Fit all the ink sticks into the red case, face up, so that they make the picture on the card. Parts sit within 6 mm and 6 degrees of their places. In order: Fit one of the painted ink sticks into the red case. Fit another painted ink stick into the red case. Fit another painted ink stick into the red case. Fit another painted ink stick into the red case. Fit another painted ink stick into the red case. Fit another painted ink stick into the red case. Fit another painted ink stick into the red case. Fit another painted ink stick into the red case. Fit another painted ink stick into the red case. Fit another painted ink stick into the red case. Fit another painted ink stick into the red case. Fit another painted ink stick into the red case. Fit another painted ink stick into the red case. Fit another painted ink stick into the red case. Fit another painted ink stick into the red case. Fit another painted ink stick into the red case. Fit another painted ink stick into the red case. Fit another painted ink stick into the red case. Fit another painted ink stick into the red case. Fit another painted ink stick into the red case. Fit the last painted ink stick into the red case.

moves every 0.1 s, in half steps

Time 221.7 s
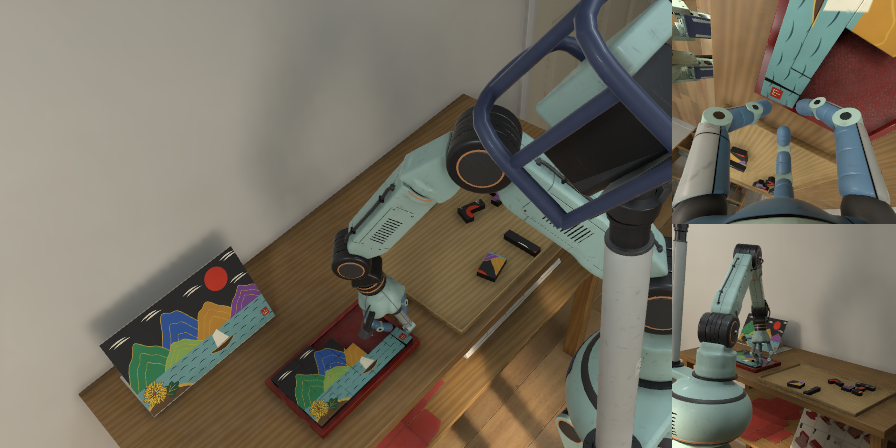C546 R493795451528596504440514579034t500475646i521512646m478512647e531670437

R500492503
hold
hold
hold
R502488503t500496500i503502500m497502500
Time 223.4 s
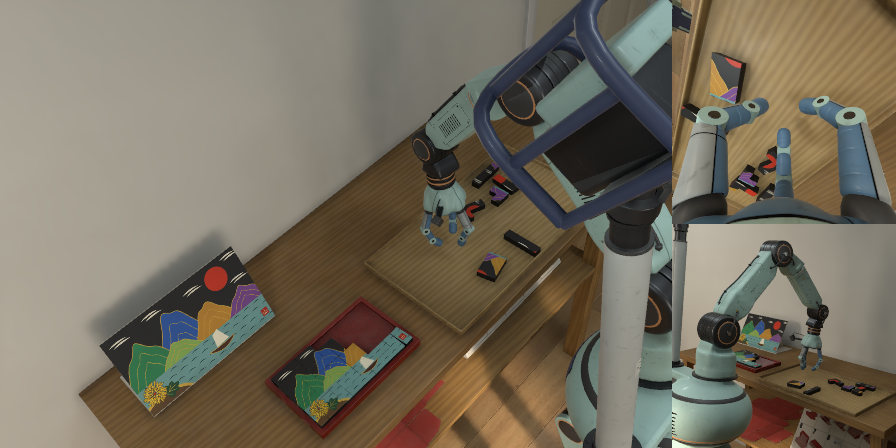C546 R528791505508598482429518568041t500471646i524514646m475514647e558666468

R574502609486492515500
R569502606488492514500
R564500599489494512500
R557500589491496511500
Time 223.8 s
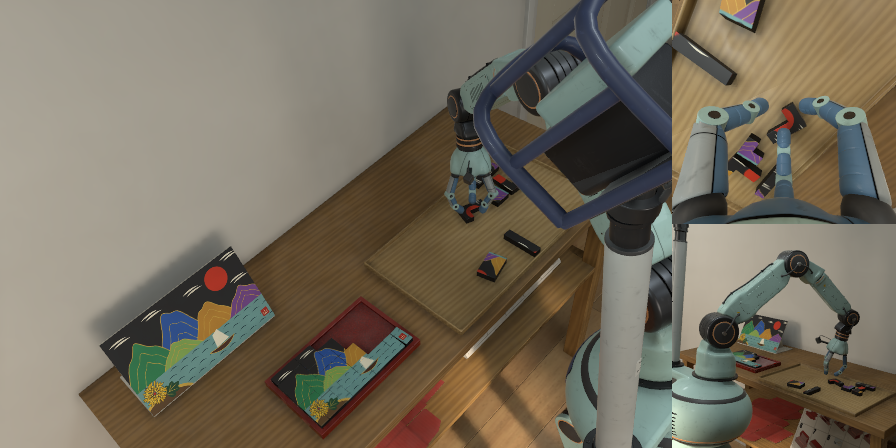C546 R543791528499596471424517562041t500471646i524514646m475514647e567676483

R550502575494496509500
R540506557
R531510544498500501500
R518512529
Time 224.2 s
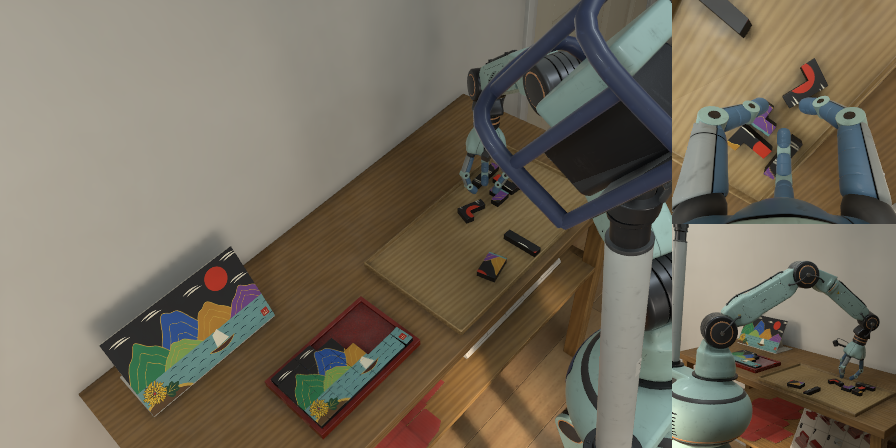C546 R552792541495594468422516560041t500471646i524514646m475514647e573685491

R509512516
hold
R501502502
hold
hold
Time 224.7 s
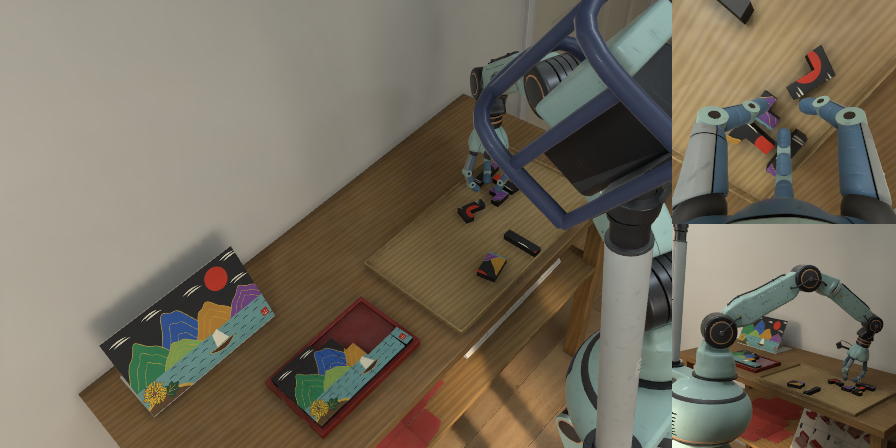C546 R553793544495594468422516560041t500471646i524514646m475514647e573687493

R500510500
R499520498
R497522500
R498518501
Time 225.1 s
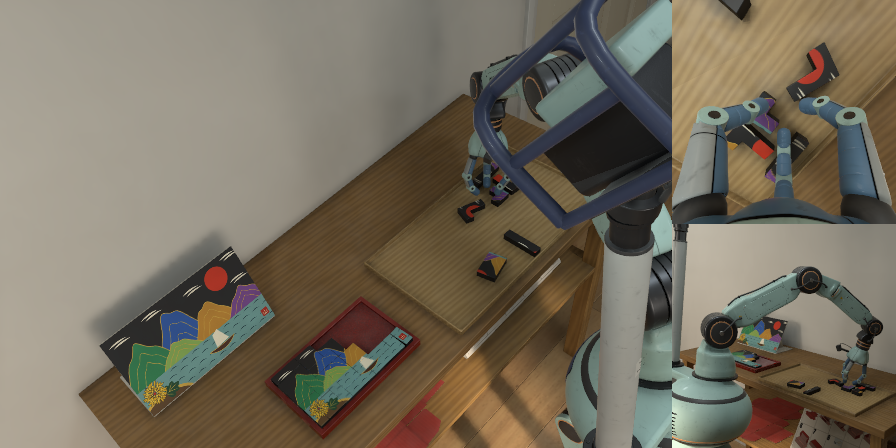C546 R553796544495594468422516560041t500471646i524514646m475514647e573689494

R502514499
R505508497
R505502494
R507500493
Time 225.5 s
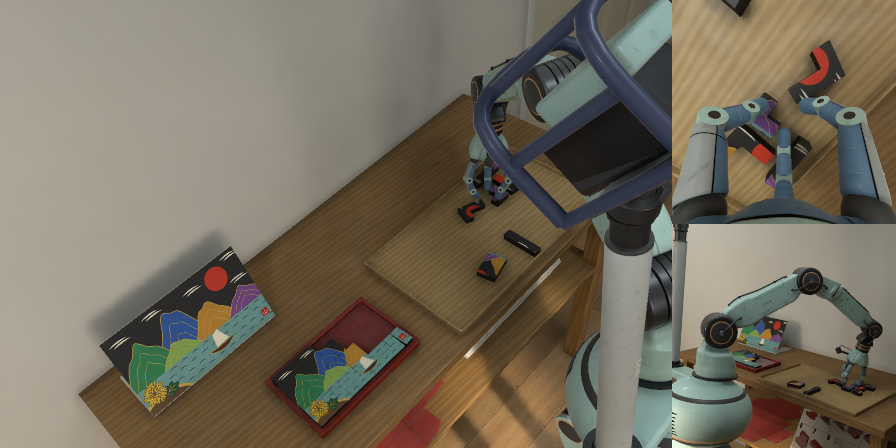C546 R553798543495595468422516560041t500471646i524514646m475514647e573689494

R510500490
R512500486
R512500486
R512502486
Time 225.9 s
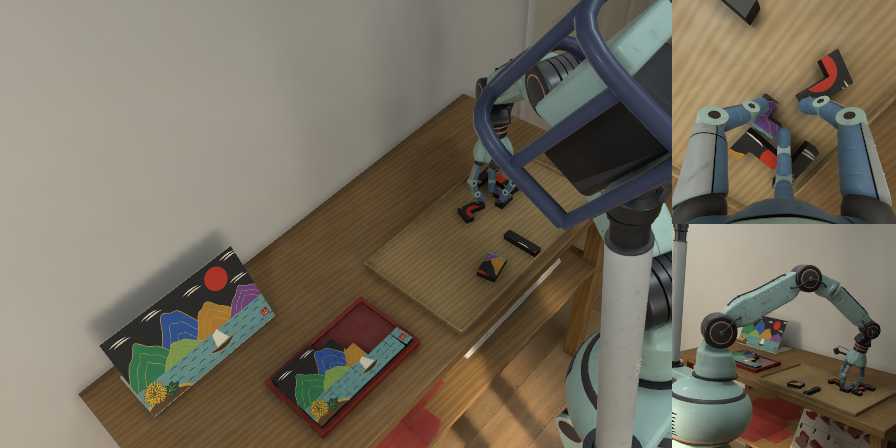C546 R556799540495595468422516560041t500471646i524514646m475514647e574687493

R512500486
R512498486
R511500488
R509502489
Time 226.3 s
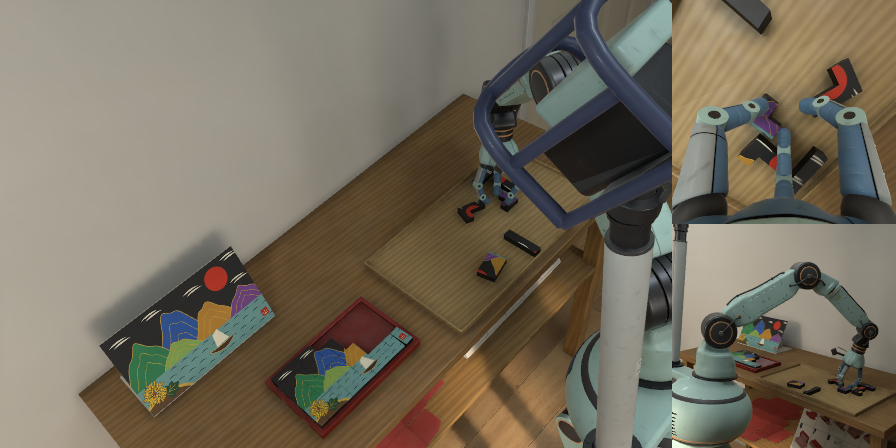C546 R558799537495595468422516560041t500471646i524514646m475514647e575684492

R509502491
R507498495
R502490499
R500482503503498500500
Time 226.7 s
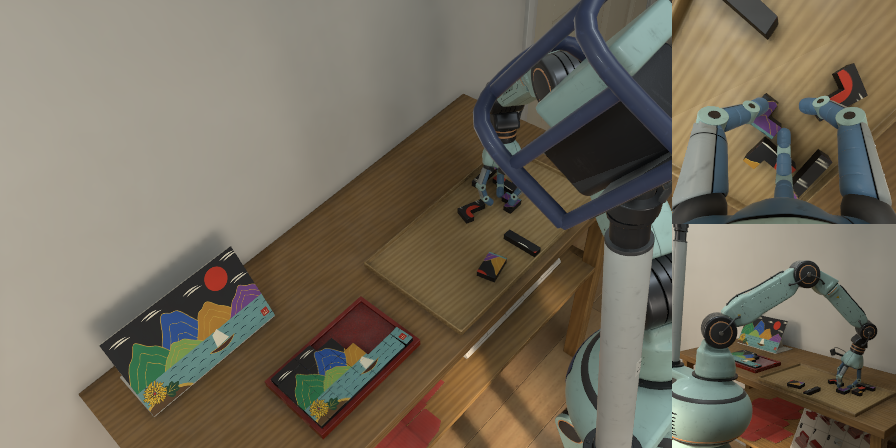C546 R560798536495595468422516560041t500471646i524514646m475514647e576683491

R508478514512498499500
R518480526522500497500
R528492534530500494500
R531506534534500493500
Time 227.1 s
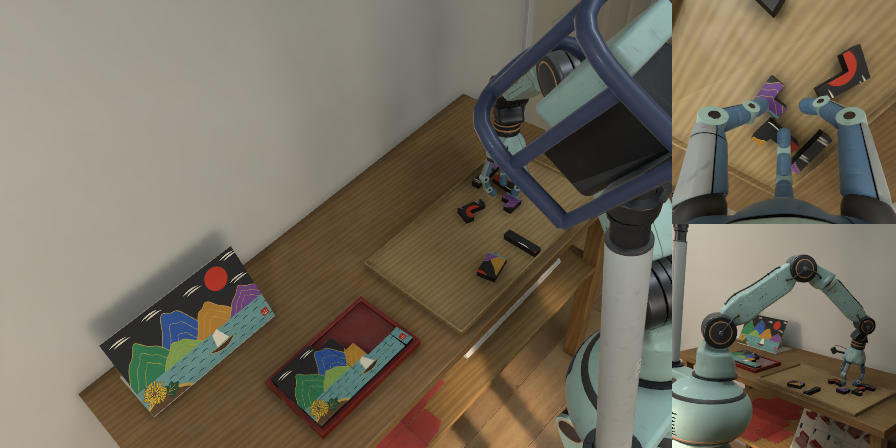C546 R563795542497598482422509562041t500471646i524514646m475514647e577677487

R527508532531500495500
R522504528524500496500
R517504520515500497500
R510502510
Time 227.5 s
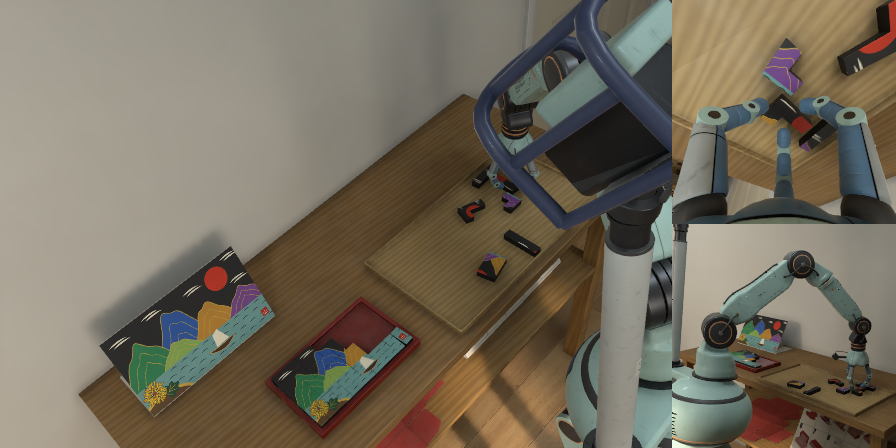C546 R568796548500600500422500562041t500471646i524514646m475514647e578674486

hold
R501500502
hold
hold
R500512500
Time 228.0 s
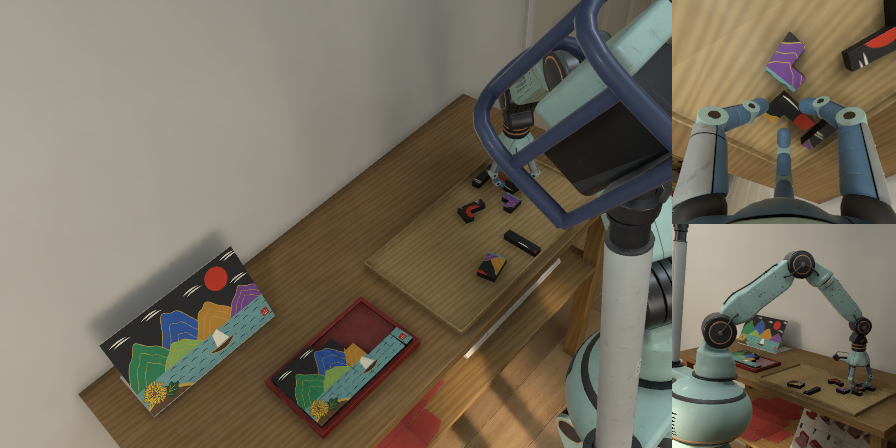C546 R569796549500600500422500562041t500471646i524514646m475514647e579674486

R500522500
R498522501
R498518501
R500512500
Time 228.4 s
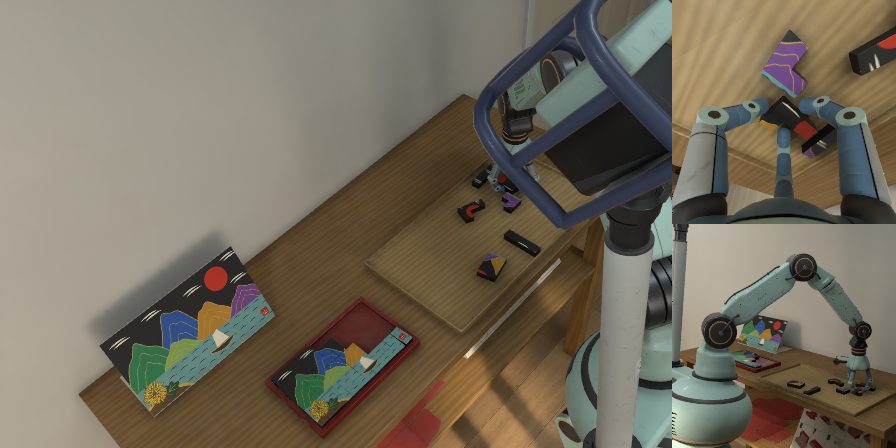C546 R569801549500600500422500562041t500471646i524514646m475514647e578677488

R500506500
hold
R500502500
hold
hold
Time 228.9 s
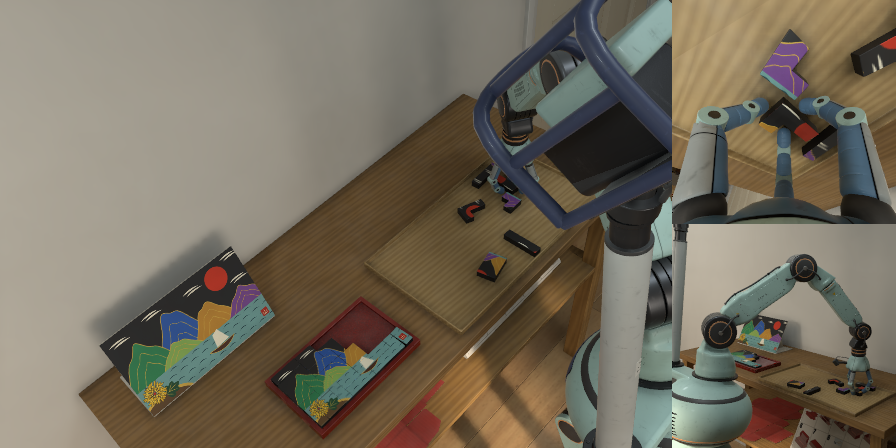C546 R569801549500600500422500562041t500471646i524514646m475514647e578677488

Rt500504500i496498500m504497500
hold
Ri496498500m505498500
Rt500504500i496497500m505498500
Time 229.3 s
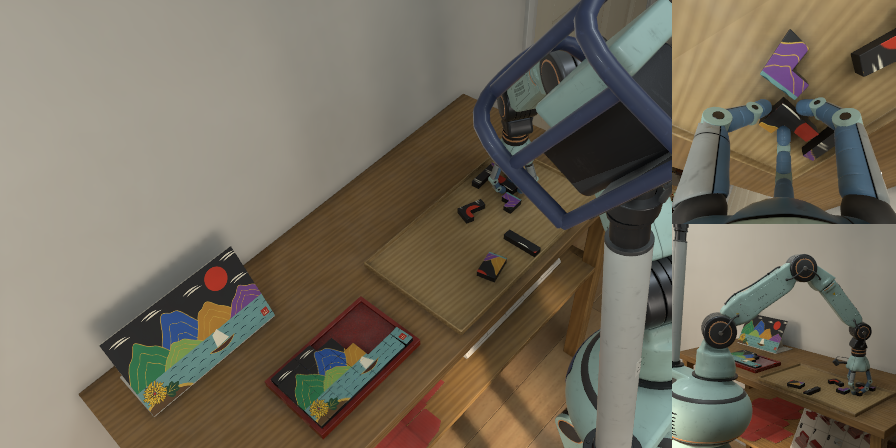C546 R569801549500600500422500562033t500475646i521512646m479512647e578677488

Rt500504500i496497500m505498500
Ri496497500m504497500
Ri498499500m505497500
Ri497498499m503498499
Rt500503499i495497498m504498498
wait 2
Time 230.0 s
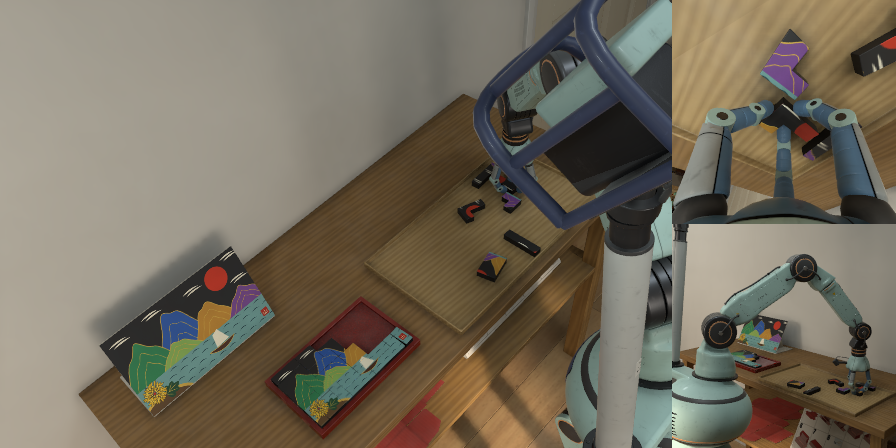C546 R569801549500600500422500562026t500478646i518510647m483510647e578677488

R500488500i496498498
R497472500500502500500
R488454486
R473444472500506500500
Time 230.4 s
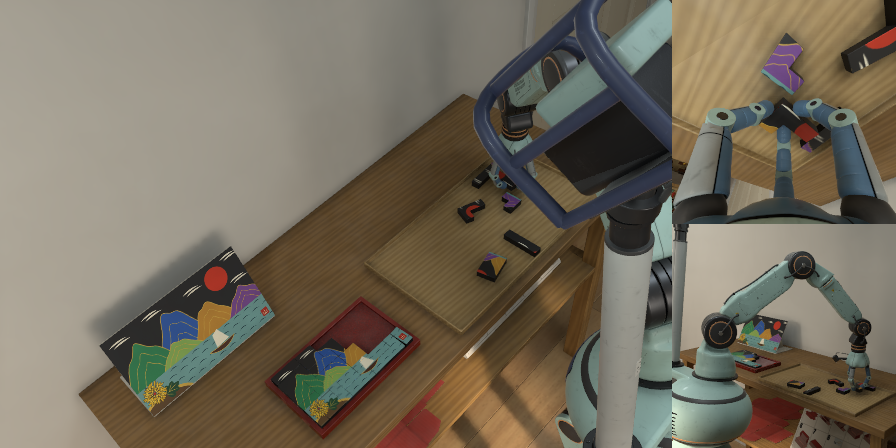C546 R568796548500600500422500563026t500478646i518510647m483510647e578673485

R446456447500516500500
R421478426500528500500
R407492416498536501500
R407496416498540501500
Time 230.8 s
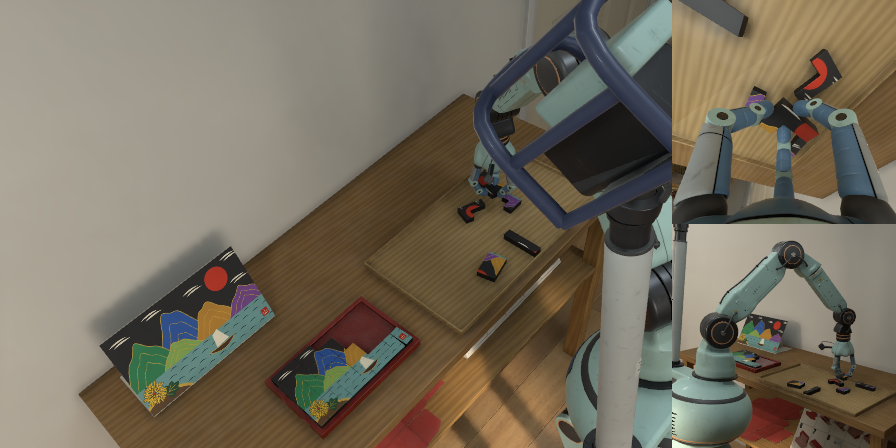C546 R552790533500600501436499577026t500478646i518510647m483510647e572665475

R408498413498540501500
R409498412498540501500
R409498415498542501500
R407500416498542501500
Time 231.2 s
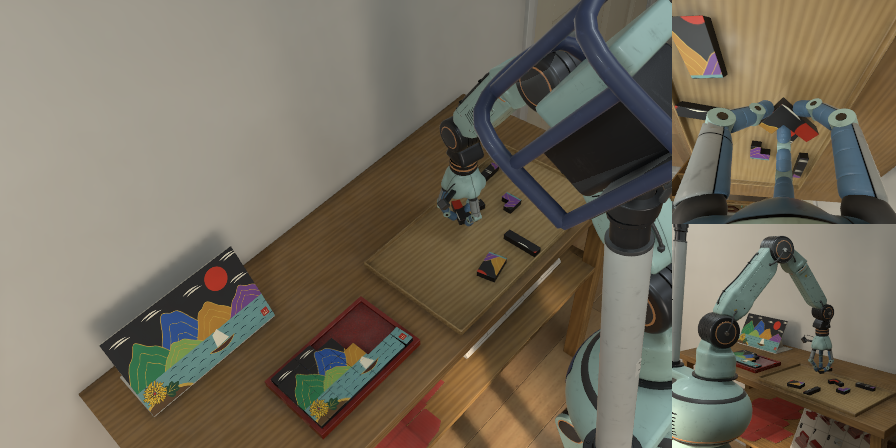C546 R535789517500600501459499591026t500478646i518510647m483510647e563661465

R407500419498542501500
R407502419498542501500
R406502417498542501500
R404502418500542500500
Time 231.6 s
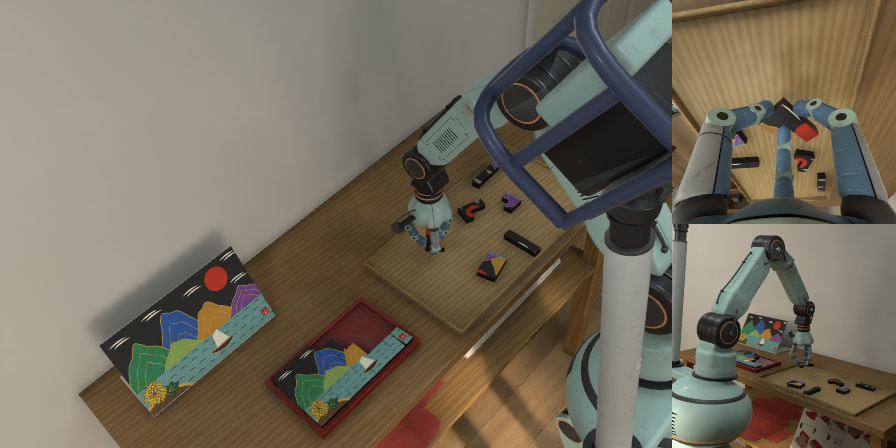C546 R512789496500600500493500600026t500478646i518510647m483510647e554661457

R406500417500542500500
R410500417500542503500
R410502414500542503500
R410504414498540501500
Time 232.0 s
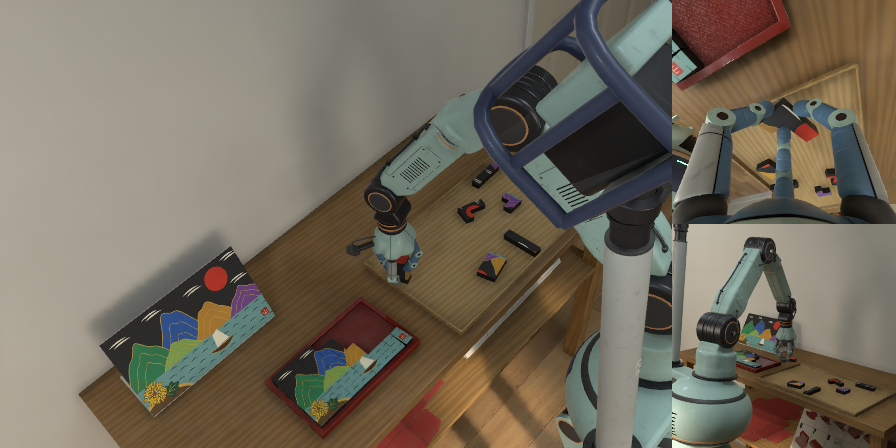C546 R495789480500600501521499598026t500478646i518510646m483510647e544663449

R409502419498540501500
R415502423498536501500
R426504432500528503500
R437508441500518503500
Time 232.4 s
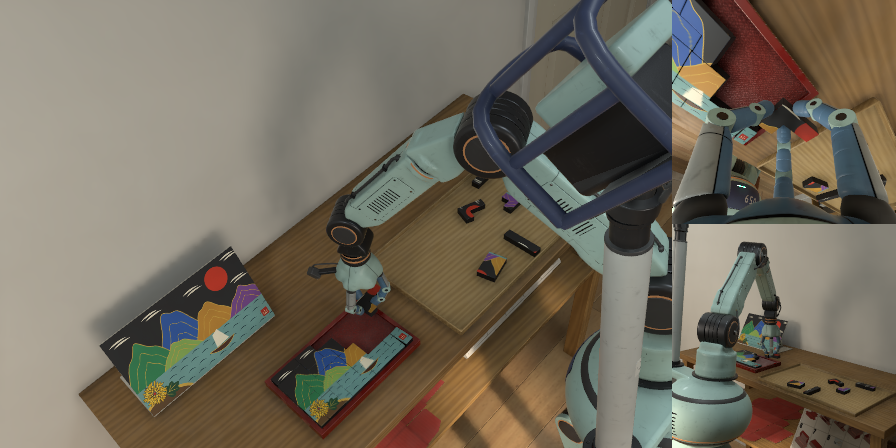C546 R474790460500600501549499587026t500478646i518510646m483510647e535668441

R450512457498510501500
R464516469
R479516480
R491512491
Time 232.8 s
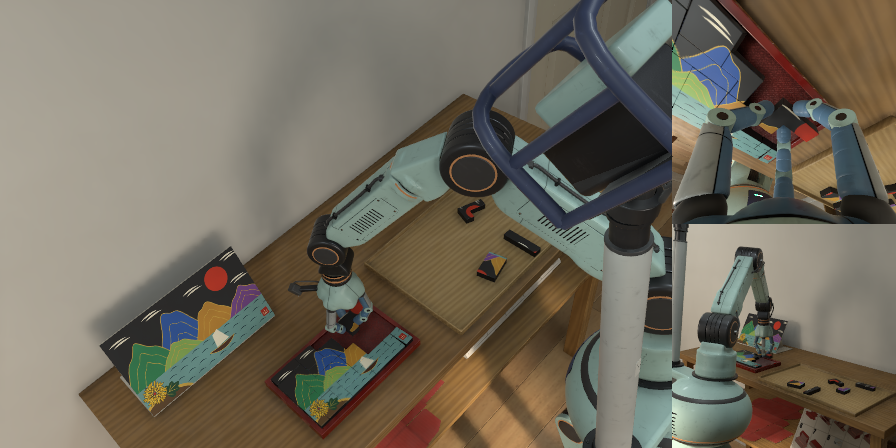C546 R466793453500600500553500585026t500478646i518510646m483510647e529673438

R496508498
Ri497497499m504499498
R500500500
hold
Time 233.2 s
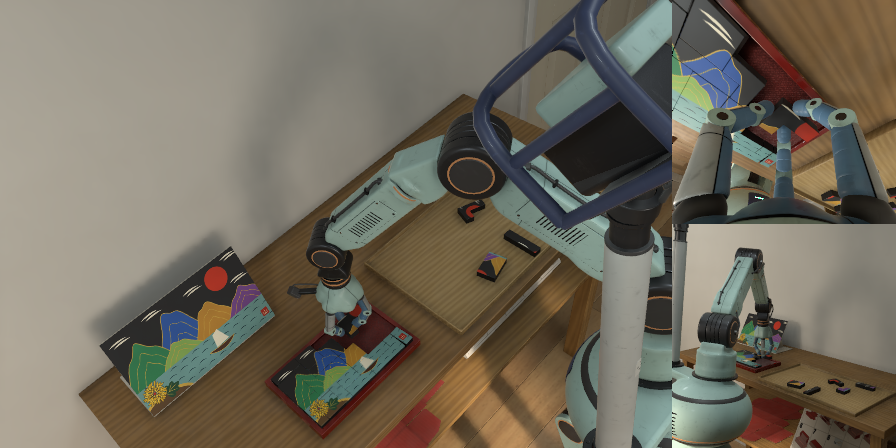C546 R465794453500600500553500585026t500478646i519510647m483510646e528674438

hold
R501502502
R501508502
R501512502i495499498
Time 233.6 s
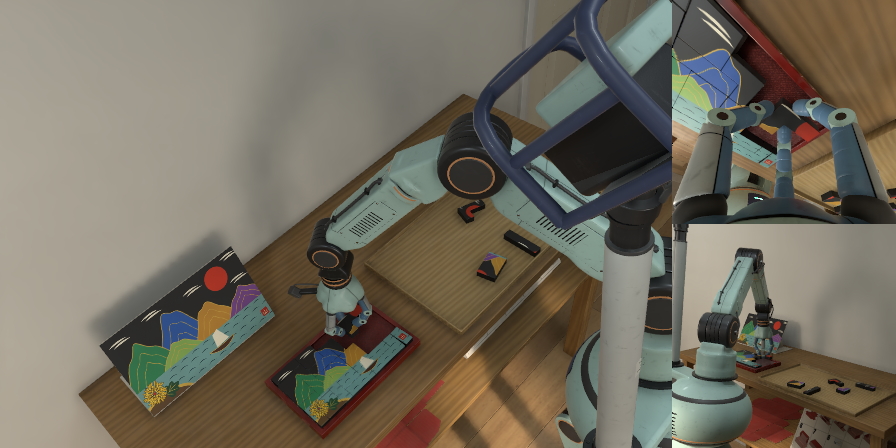C546 R465795453500600500553500585026t500478646i519509647m483510646e528674439

R503512500
R503512500
R502512499
R500512500
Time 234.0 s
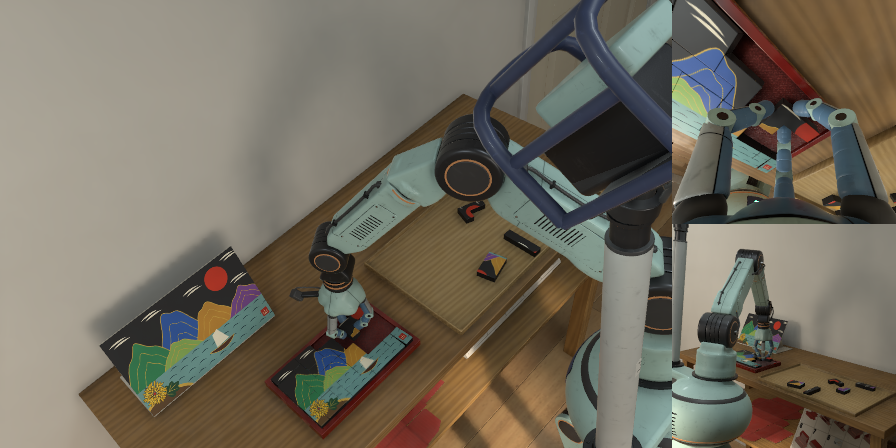C546 R466798453500600500553500585026t500478646i518510647m483510646e527675439

R500510500
R501506502
hold
R500500500
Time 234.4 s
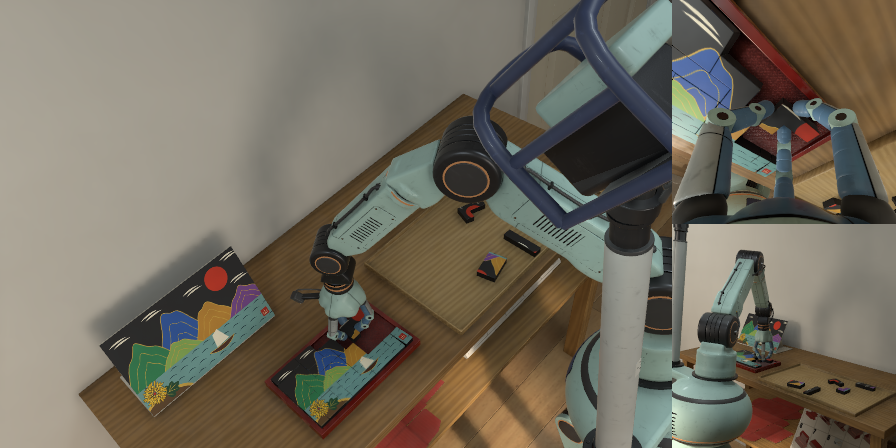C546 R466799453500600500553500585026t500478646i518510647m483510646e527676439

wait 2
Rt500502499i497498499m502499499
Rt500501500i499499500m501500500
Rt500499500i501501500m499501500
Rt500496500i503502500m497502500
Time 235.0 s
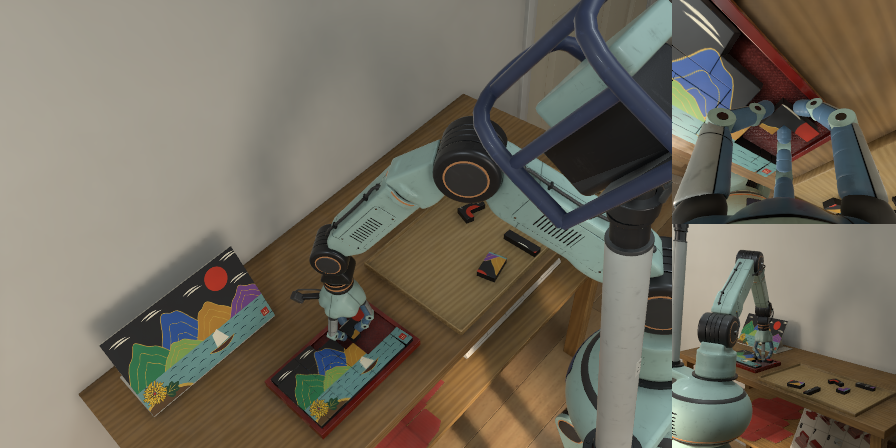C546 R466799453500600500552500585027t500478646i519510647m482511647e527676439

Rt500495500i504503500m496502500
hold
Rt500498500i503502500m496502500
hold
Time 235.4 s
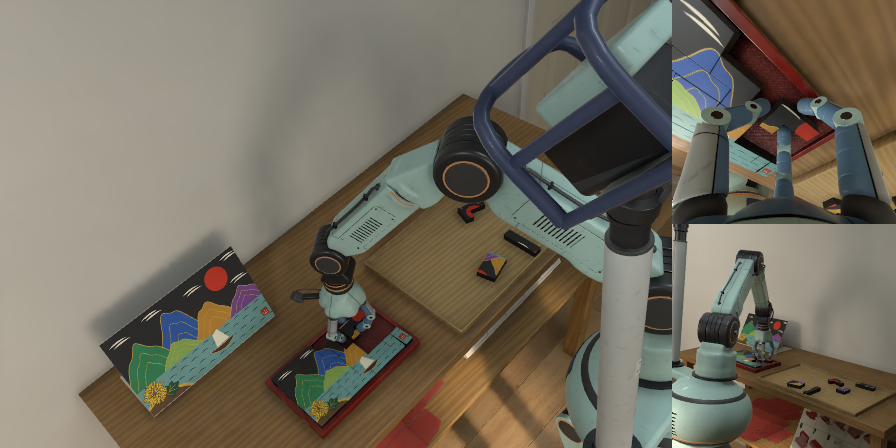C546 R466799453500600500553500585037t500473646i523513647m478513647e527676439

R500498500501500502500
R503484500500500514500
R507470503501500526500
R515472521502500528500
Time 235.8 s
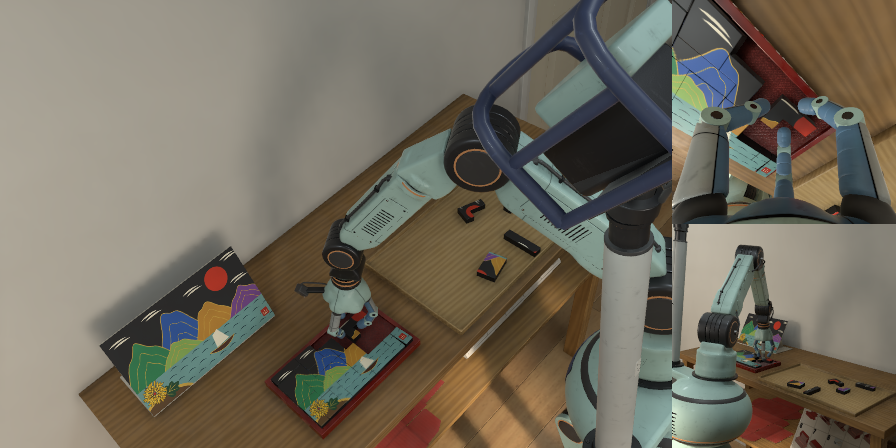C546 R466795454487599501552506585038t500473646i524514647m477514647e531671439

R523486540500500522500
R527496549498500518500
R528500547500500517500
R518508529
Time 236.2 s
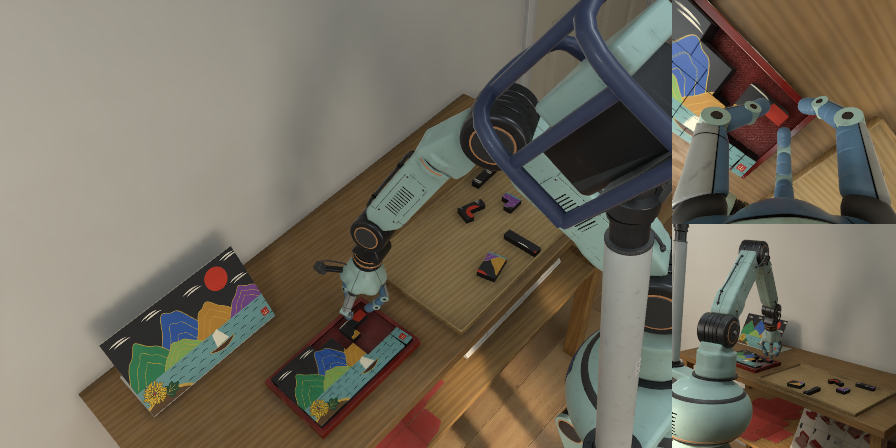C546 R471794463475597500551513585038t500473646i524514647m477514647e538666444

R507518507
R494516492
R487508485
R484500484
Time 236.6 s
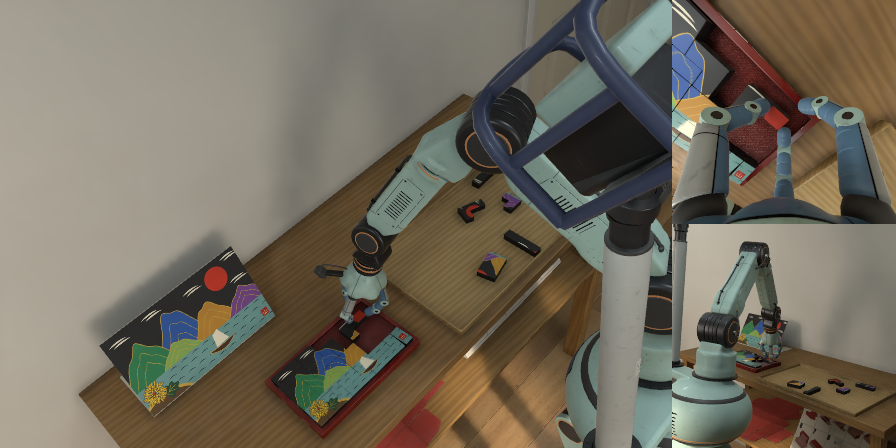C546 R470797462474597501551513585038t500473646i524514647m477514647e537667444

R483498483
R484500484
R485502486
R489502488
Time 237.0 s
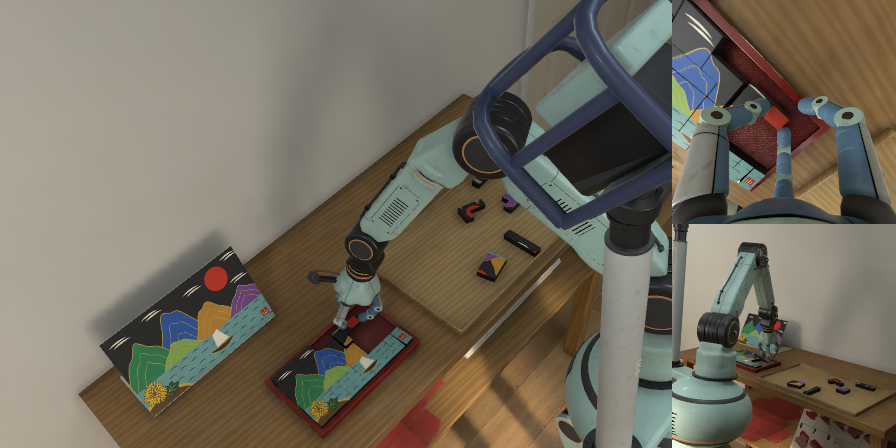C546 R467797458474597501551513585038t500473646i524514647m477514647e535668442

R493500493501500502500
R496496498
R501494502
R505490504
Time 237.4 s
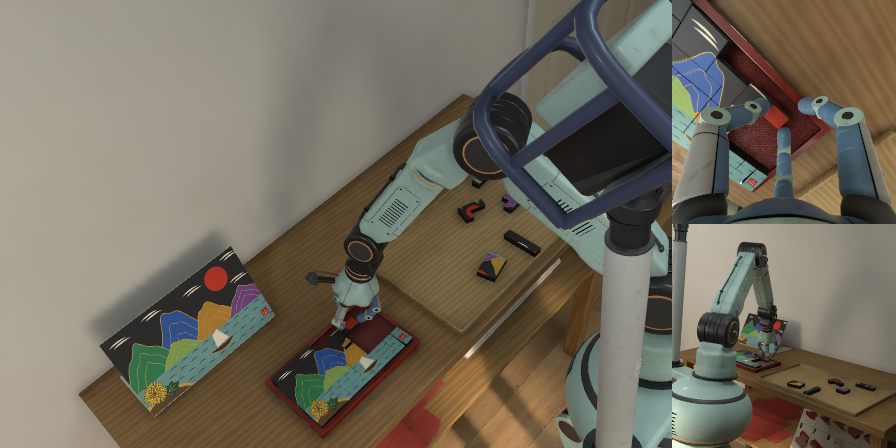C546 R466796458473596501551513585039t500473646i524514647m476514647e535668442

R505486504
hold
hold
R498500501
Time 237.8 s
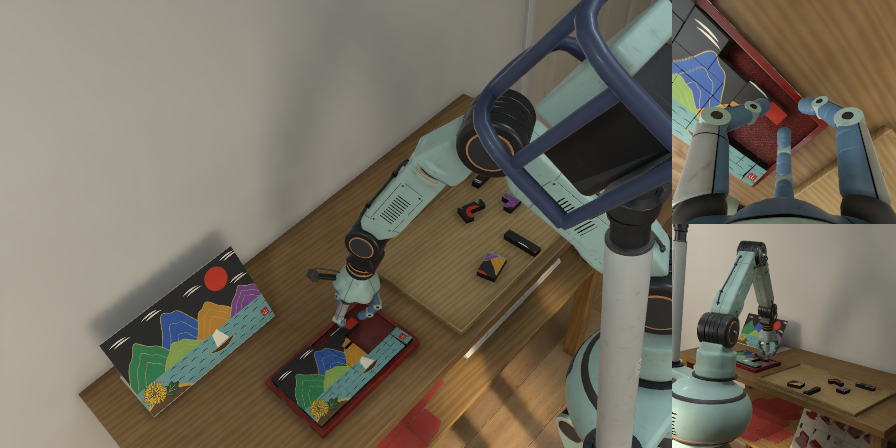C546 R467794458473596501551513585039t500473646i524514647m476514647e536667442

hold
R500498500t500494500i505503500m495503500
R506490501t500486500i512507500m488507500
R515482504
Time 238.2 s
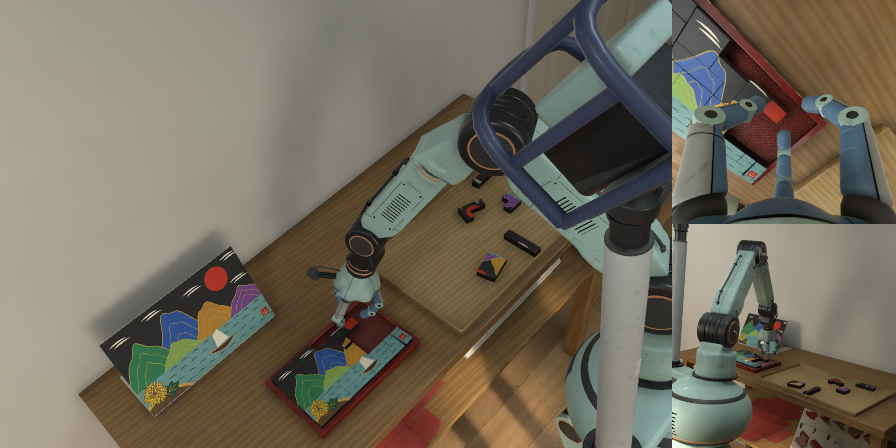C546 R467793459473596501551513585054t500465647i530517647m470517647e537666442

R539482514502492499500
R563488524505480497500
R579496530510462493500
R585500531513444491500
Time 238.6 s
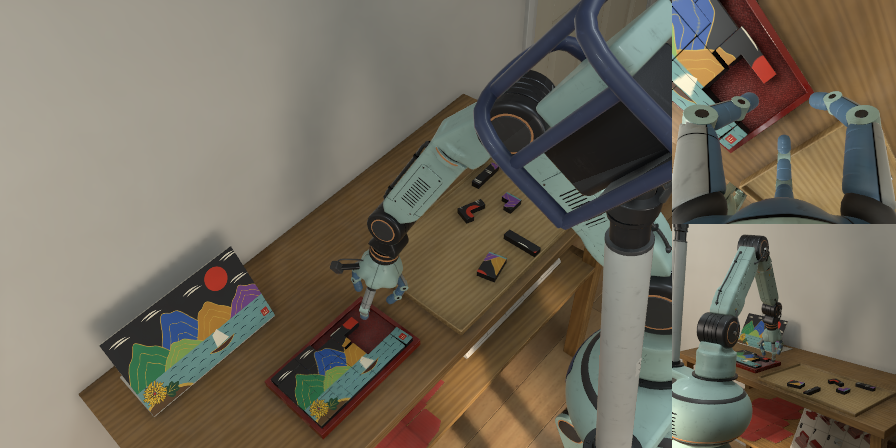C546 R482791464476597501532507595066t500459646i535520647m465521647e544661443

R584500529514436488500
R584500529514434488500
R582500530512434489500
R584500529511434488500
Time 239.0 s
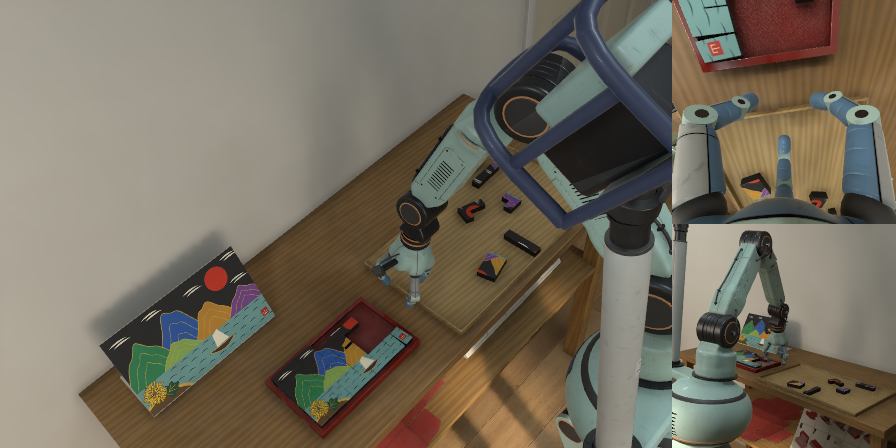C546 R500791471483599500483497598066t500459646i536521647m465521647e552657446

R584500529511436488500
R584500529509434489500
R584500529506434488500
R581500529506434488500
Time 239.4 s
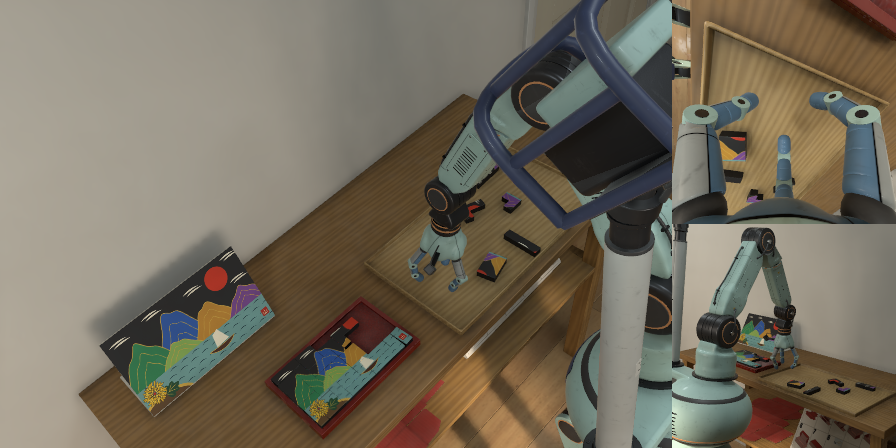C546 R519791477490600500437494578066t500459646i536521647m465521647e558654449

R582500530506434488500
R586502533504434488500
R582506530502442489500
R577510529501452492500
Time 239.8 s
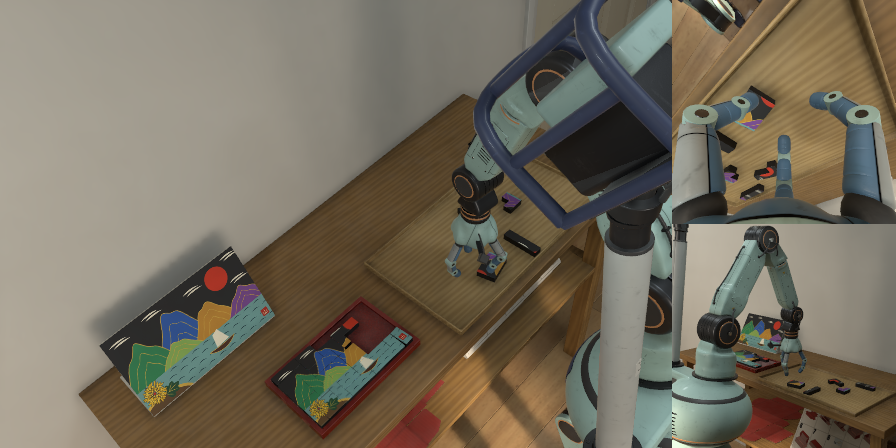C546 R535791483497600500411497546066t500459646i536521647m465521647e565652452

R562516523501468494500
R542520515502486496500
R524520510500496497500
R512516506
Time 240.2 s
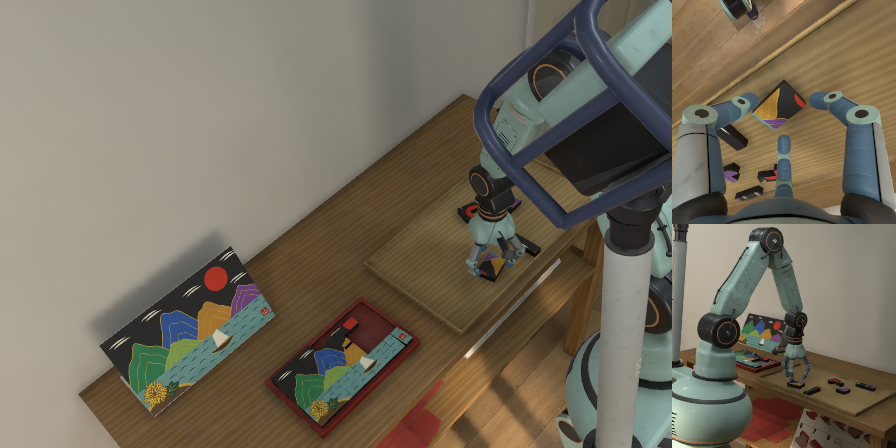C546 R546796487499600499405500532066t500459646i536521647m465521647e566654456

hold
R501502502502500499500
R500500500
hold
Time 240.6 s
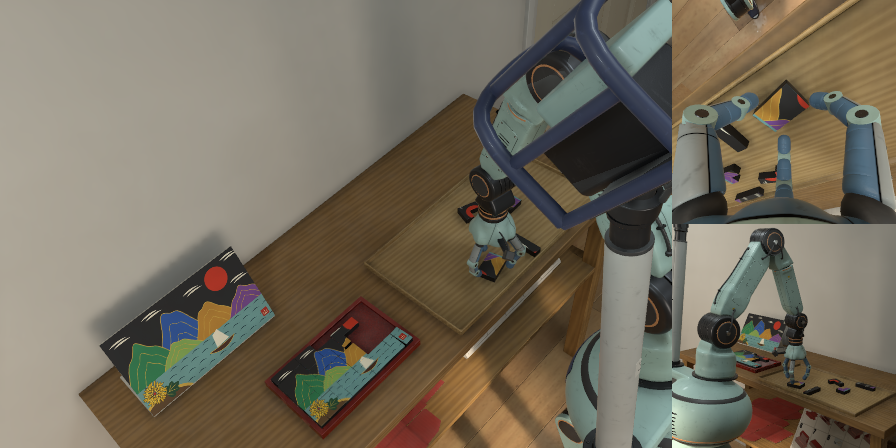C546 R546796487500600500405500532066t500459646i536521647m465521647e566654457

hold
R500510500
R497520500
R497520500
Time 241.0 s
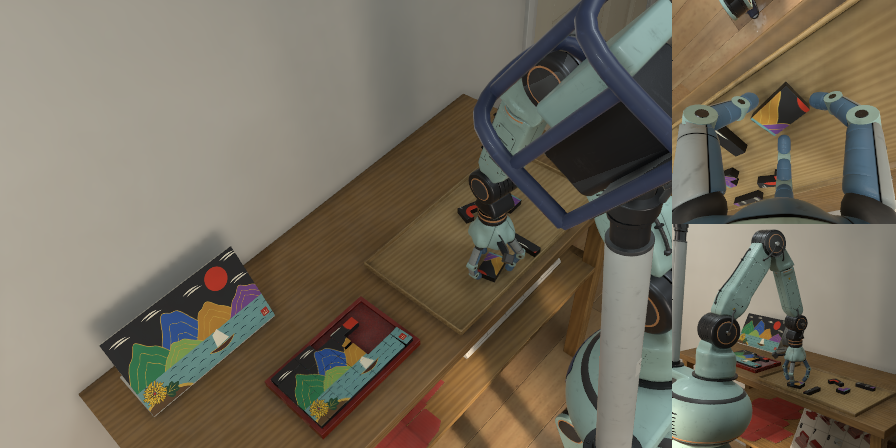C546 R546799487500600500405500532066t500459646i536521647m465521647e565656458

R500516500
R500512500
R500508500
hold
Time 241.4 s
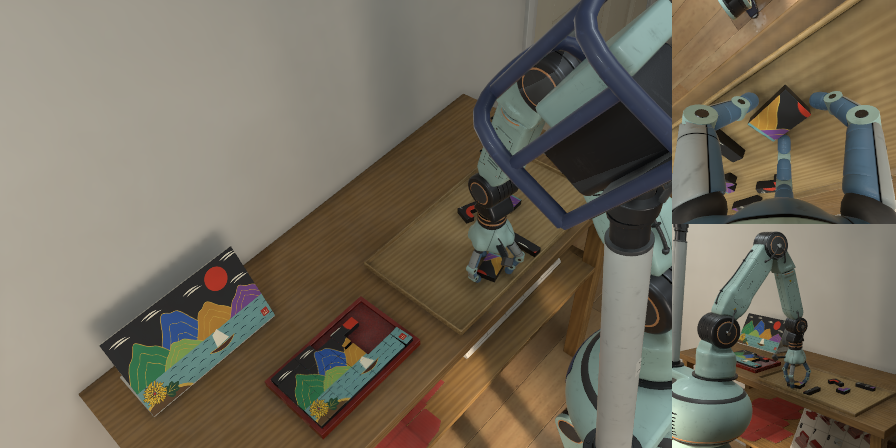C546 R545801487500600500405500532066t500459646i536521647m465521647e563658460

hold
R500500500
hold
Rt500505500i495497500m504497500
hold
Rm504497500
Rt500505500i495497500m505497500
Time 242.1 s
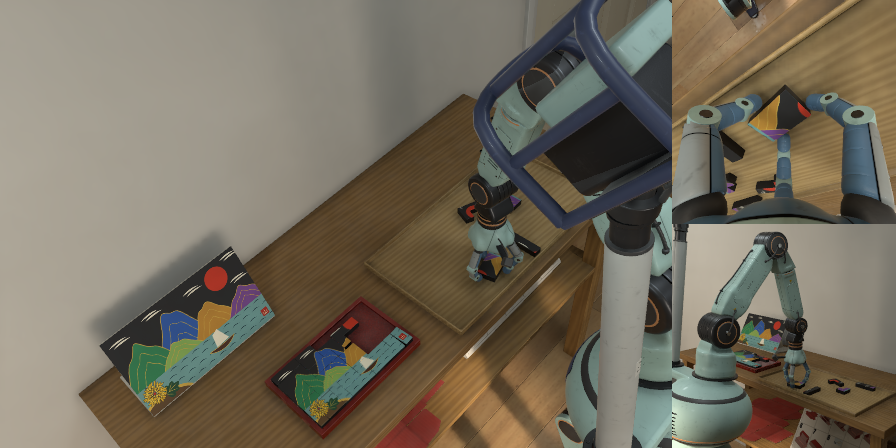C546 R545801487500600500405500532057t500464646i531518647m468518647e563658460

Rt500505500i495497500m505497500
Ri495497500m505497500
Rt500501500i498499499m502499499
Rt500503499i495497498m505497498
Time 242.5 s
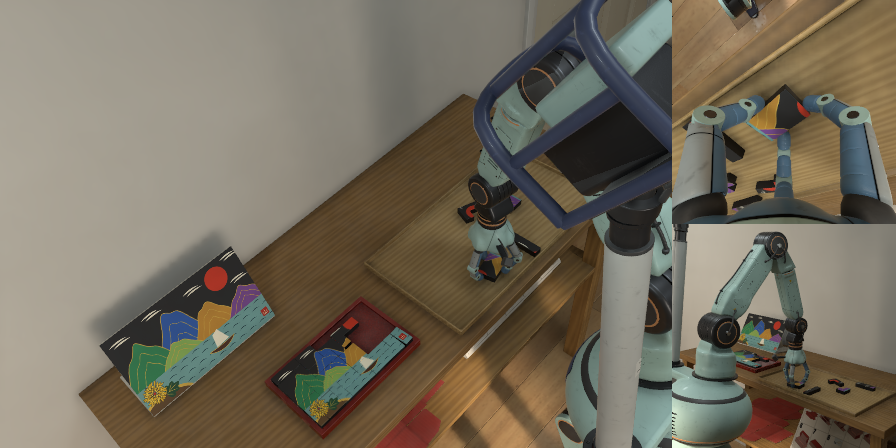C546 R545801487500600500405500532051t500466647i529517647m471517647e563658460

hold
Rt500505499i495497499
hold
hold
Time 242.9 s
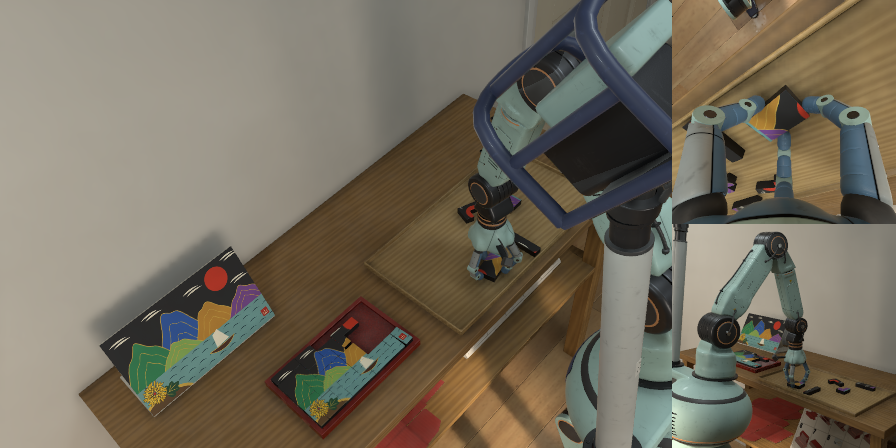C546 R545801487500600500405500532050t500467647i527517647m472516646e563658460

R500486500
R498470497500502500500t500504499i497496499
R482454488500512500500
R458444478500524500500
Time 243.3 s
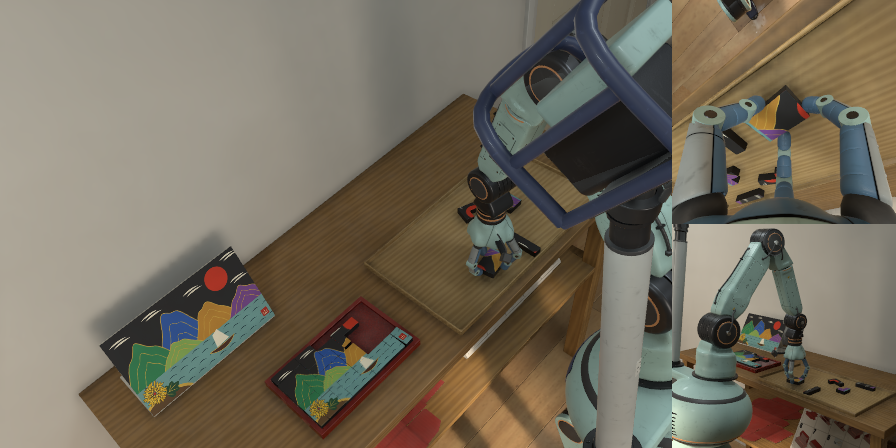C546 R544795486500600500406500535049t500467647i527516647m472517646e565654456

R434458468500544500500
R418482460500564500500m503496500
R413496456498572501500
R415500455498574501500
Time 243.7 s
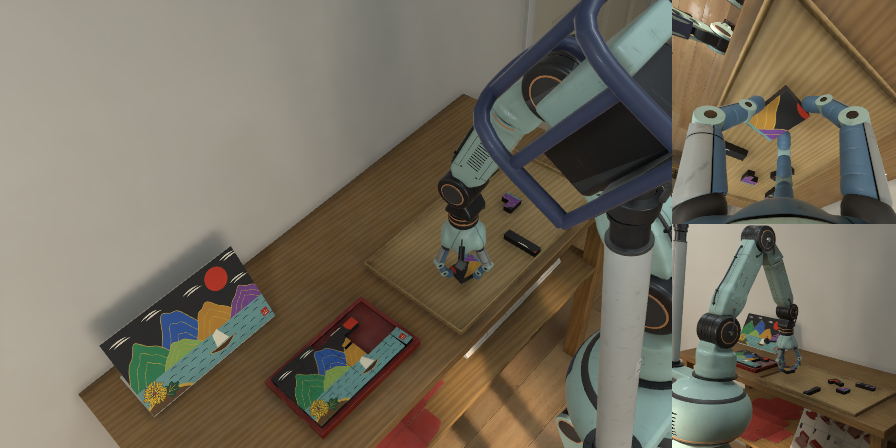C546 R528790478500600500430500571049t500467647i527516647m472516647e561652448

R413500456498574501500
R409500456500574503500
R409500456501574502500
R409498456500572500500
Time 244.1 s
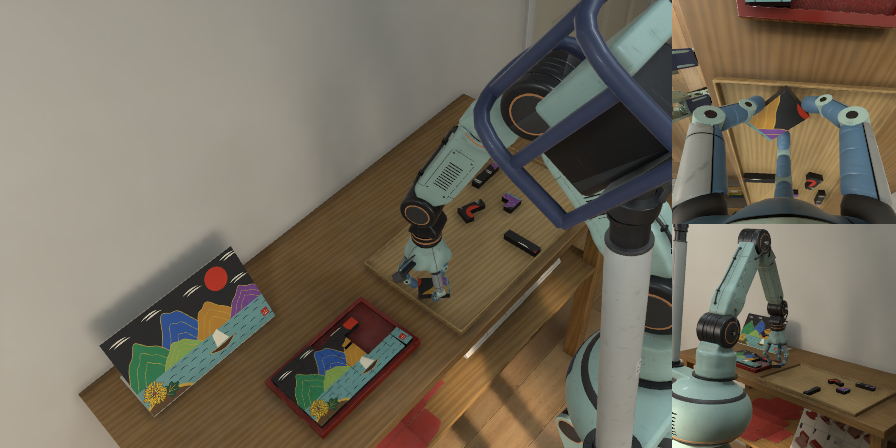C546 R508789468500600501478499597049t500467647i527515647m472516647e552655444

R410496455498574501500
R413496456500574503500
R417500458500568503500
R424506461498558501500
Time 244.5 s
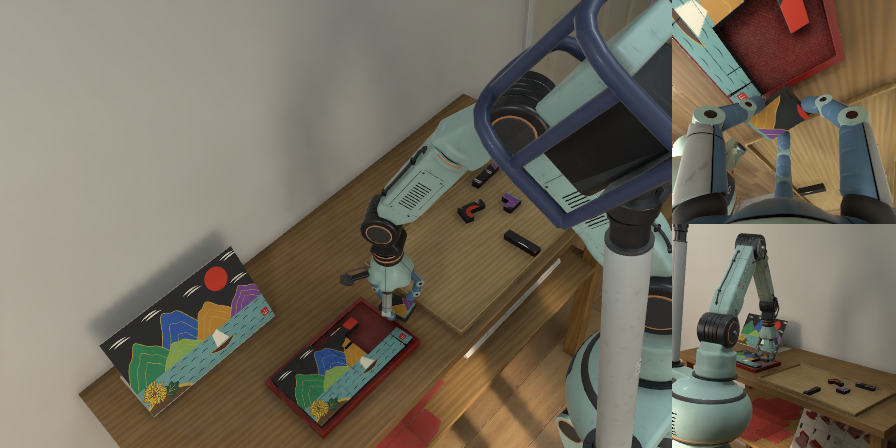C546 R489789458500600501531499595049t500467647i527515647m472516647e543660440

R435512467498538501500
R453518474501520502500
R470518485
R484516491
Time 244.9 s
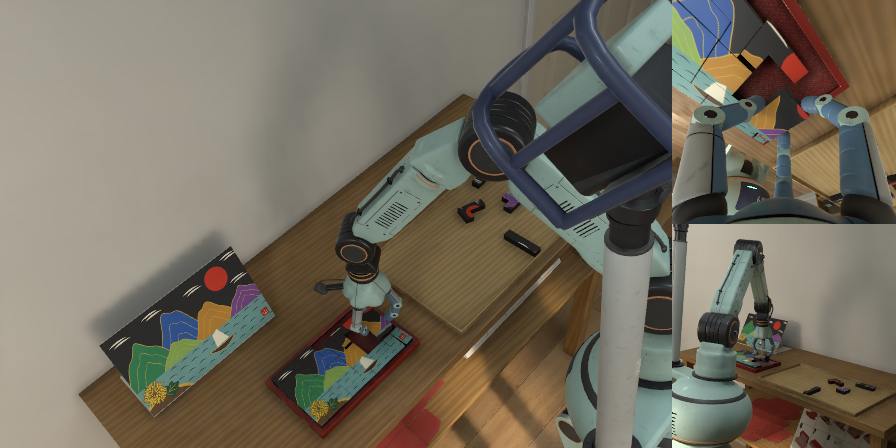C546 R478792452501600501549499587049t500467647i527515647m472516647e536666438

R493508497498500501500
hold
R501500502
hold
